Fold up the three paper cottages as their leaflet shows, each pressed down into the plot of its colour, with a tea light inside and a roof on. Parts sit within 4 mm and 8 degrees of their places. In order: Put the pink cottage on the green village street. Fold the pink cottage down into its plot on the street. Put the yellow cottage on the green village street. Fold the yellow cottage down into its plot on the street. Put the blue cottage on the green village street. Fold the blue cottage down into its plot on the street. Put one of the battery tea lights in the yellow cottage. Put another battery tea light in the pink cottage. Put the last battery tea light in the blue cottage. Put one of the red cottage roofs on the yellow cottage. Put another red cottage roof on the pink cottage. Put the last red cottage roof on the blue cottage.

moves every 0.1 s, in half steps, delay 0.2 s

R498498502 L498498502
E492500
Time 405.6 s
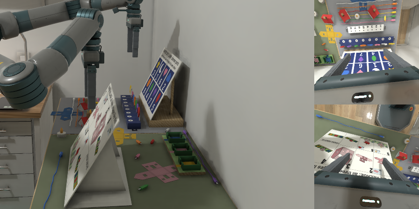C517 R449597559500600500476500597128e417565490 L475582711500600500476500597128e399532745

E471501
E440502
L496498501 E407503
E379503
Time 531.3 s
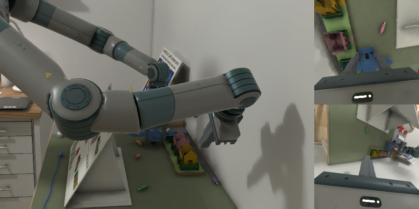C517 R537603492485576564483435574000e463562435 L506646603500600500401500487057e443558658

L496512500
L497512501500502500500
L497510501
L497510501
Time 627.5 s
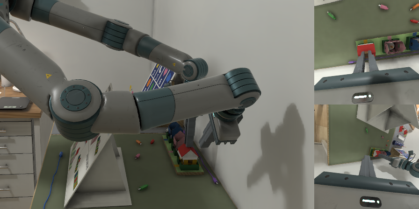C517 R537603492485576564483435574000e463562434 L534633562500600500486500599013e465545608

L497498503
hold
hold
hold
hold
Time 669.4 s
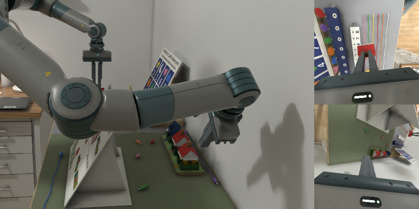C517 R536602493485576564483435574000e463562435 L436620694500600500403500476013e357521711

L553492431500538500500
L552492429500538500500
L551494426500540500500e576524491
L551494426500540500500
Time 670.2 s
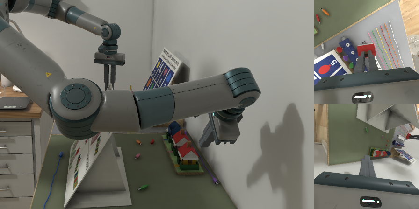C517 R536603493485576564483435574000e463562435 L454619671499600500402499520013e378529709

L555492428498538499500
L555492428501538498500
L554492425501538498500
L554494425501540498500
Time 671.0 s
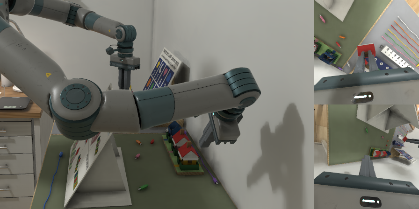C517 R536602493485576564483435574000e463562435 L472617648500600500420500560013e404536700

L569498440501538498500
L576498445501538498500e582504446
L581500448500538500500
L584500451500538500500
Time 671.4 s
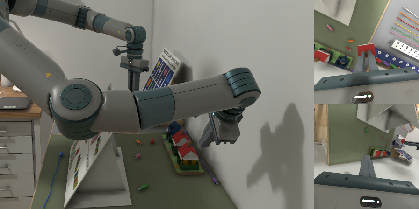C517 R536602493485576564483435574000e463562435 L483617638500600500435500576013e416538693

L586502452501540498500
L586502452501540498500
L585502454499538497500
L587500455499538497500
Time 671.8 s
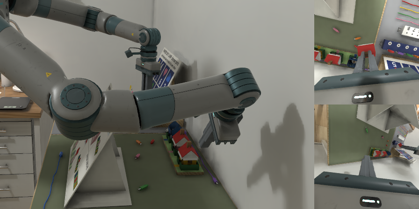C517 R537603492485576564483435574000e463562435 L497617630499600500453499588013e429538684

L586500456499538497500
L587504464501534498500
L585508474501530498500
L579512488501522498500
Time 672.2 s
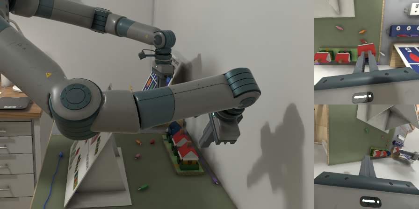C517 R537603492485576564483435574000e463562435 L511618622499600500473500596013e441538673

L567514501501514498500
L547518507502508496500
L527518507
hold
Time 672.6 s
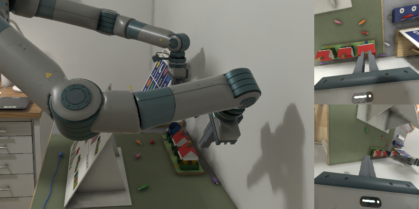C517 R537603492485576564483435574000e463562435 L524620620499600500485500599013e449539661

hold
hold
L497500501
hold
hold
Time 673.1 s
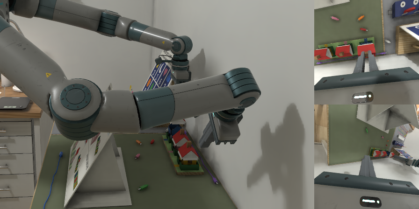C517 R536603492485576564483435574000e463562434 L527622621500600500486500599013e451540658

hold
hold
hold
L497498503
L496498505499500502500
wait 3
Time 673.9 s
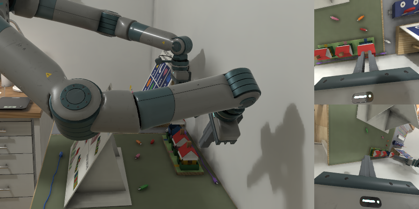C517 R537603492485576564483435574000e463562434 L527623621500600500486500599013e451540658

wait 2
L496500500
L496502498
hold
L496502500
L496502500
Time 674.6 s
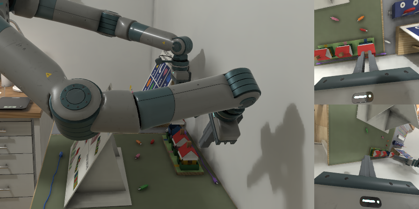C517 R537603492485576564483435574000e463562434 L526623621500600500486500599013e451540658

L497504501
L497504501
L497504501
L497504501
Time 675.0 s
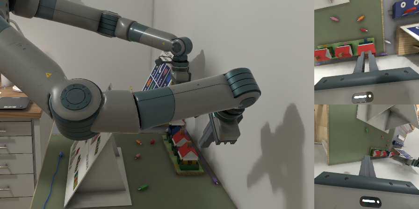C517 R537603492485576564483435574000e463562434 L526623621500600500486500599013e451540658

L497504501
L497504501
L497504501
L497504501
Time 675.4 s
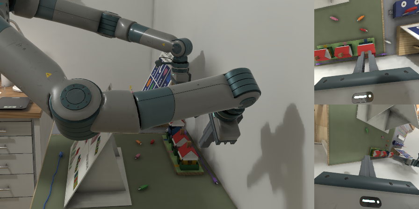C517 R537603492485576564483435574000e463562434 L526625621500600500486500599013e451541658

L497504501
L497506501
hold
L496504500
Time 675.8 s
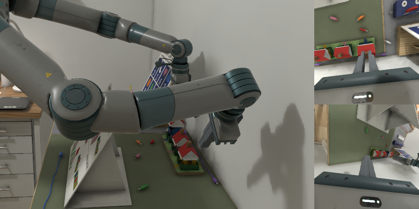C517 R537603492485576564483435574000e463562434 L526626621500600500486500599013e451541658

L496504498
L496506500
L497508501
L497498503
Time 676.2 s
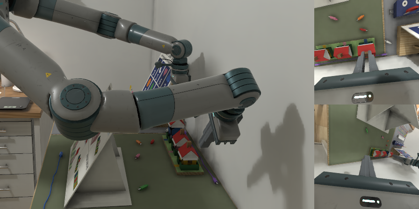C517 R536602492485576564483435574000e463562434 L526626621500600500486500599013e451542657

hold
hold
hold
hold
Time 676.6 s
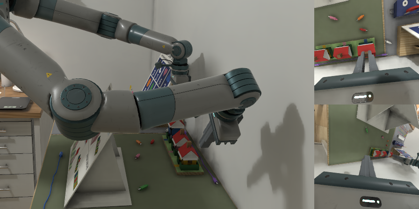C517 R537603492485576564483435574000e463562435 L526626621500600500486500599013e451542658

hold
hold
hold
hold
hold
